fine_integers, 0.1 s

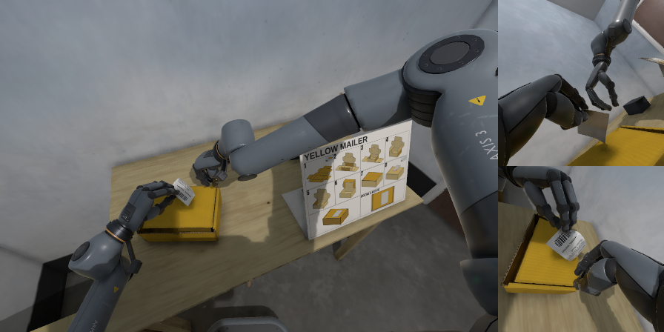R 513 104 157, -3 -5 -100, 43 90 -5, 5, tips 17 36 124, 24 58 124, 6 58 125, -14 58 121. L 459 205 177, 69 -53 -49, -45 21 -86, 0, tips 16 -39 123, 24 -53 124, 6 -51 124, -13 -47 121. Base. Head -2 49. Camera 129 -2 669, 66 -2 -75, -3 -100 0
51281,10422,15688,-6883,-30455,812,516,1658,3593,12378,2445,5761,12438,560,5758,12477,-1354,5783,12109,45885,20503,17748,-11806,21125,-12994,0,1560,-3903,12271,2404,-5322,12443,560,-5134,12409,-1255,-4687,12066,0,0,0,-283,8509

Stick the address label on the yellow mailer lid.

51253,12434,14874,-6896,-30477,794,527,1703,3604,12296,2437,5769,12419,560,5806,12448,-1389,5774,12112,45142,20306,16137,-12239,20572,-12653,0,1560,-3703,12271,2404,-5522,12443,560,-5279,12369,-1255,-4987,12066,0,1,-1,-262,8507
